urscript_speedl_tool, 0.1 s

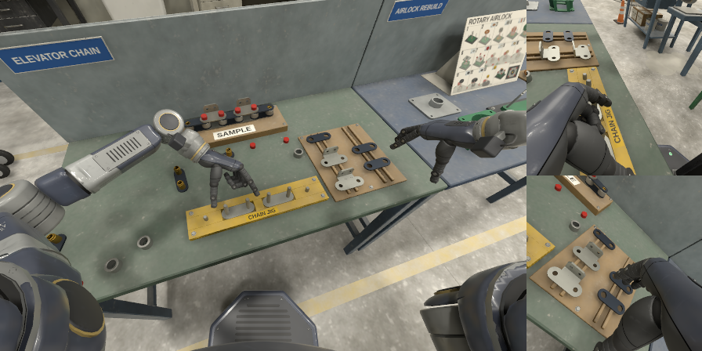R 368 393 325, 0 100 0, -43 0 90, 96, tips 15 -12 123, 21 106 124, 4 106 125, -13 107 122, -28 104 102. L -72 479 271, 21 73 -65, -95 0 -30, 69, tips 15 10 123, 15 -104 124, 6 -43 74, -10 -40 66, -22 -39 60. Base. Head 0 54. Camera 1435, 0 81 58, 100 0 0

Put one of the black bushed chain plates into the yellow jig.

speedl(in_tool([0.000, 0.000, 0.000, 0.00, 0.00, 0.00]), a=5) # right
rq_move(0) # right
set_thumb([0.000, 0.000, 0.000]) # right
set_index([0.000, 0.000, 0.000]) # right
set_middle([0.000, 0.000, 0.000]) # right
set_ring([0.000, 0.000, 0.000]) # right
set_little([0.000, 0.000, 0.000]) # right
speedl(in_tool([0.000, 0.000, 0.000, 0.00, 0.00, 0.00]), a=5) # left
rq_move(64) # left
set_thumb([0.000, 0.000, 0.000]) # left
set_index([0.031, -0.010, 0.000]) # left
set_middle([-0.010, -0.124, 0.195]) # left
set_ring([0.000, 0.000, 0.000]) # left
set_little([0.000, 0.000, 0.000]) # left
set_base([0.000, 0.000, 0.00])
set_head([0.00, 0.00])
